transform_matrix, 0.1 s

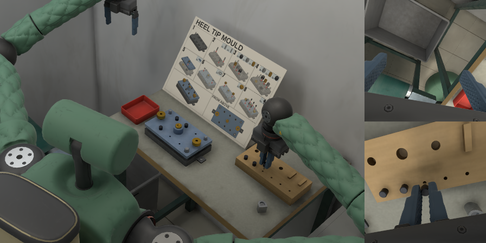R 588 -268 73, 0 0 -100, -25 -97 0, 12. L 797 452 189, 0 0 -100, 0 -100 0, 110. Camera -594 -631 1283, 65 37 -66, 54 -84 6
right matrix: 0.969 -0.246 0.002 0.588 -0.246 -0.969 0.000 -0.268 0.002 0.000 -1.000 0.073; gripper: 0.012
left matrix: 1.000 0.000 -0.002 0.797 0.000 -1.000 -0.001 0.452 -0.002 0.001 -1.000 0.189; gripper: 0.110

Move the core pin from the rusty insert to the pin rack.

right matrix: 0.969 -0.246 0.002 0.587 -0.246 -0.969 0.000 -0.267 0.002 0.000 -1.000 0.070; gripper: 0.000
left matrix: 1.000 0.000 -0.001 0.797 0.000 -1.000 -0.001 0.452 -0.001 0.001 -1.000 0.189
